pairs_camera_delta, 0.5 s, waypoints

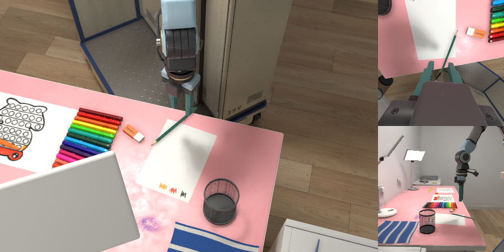R -18 -47 1098, 0 52 85, -85 -45 27, 32. Camera 1039, 0 -52 -85

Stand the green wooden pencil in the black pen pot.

position x=-52 y=+57 z=+71 rotation rx=-0.1 ry=+6.6 rz=+11.1
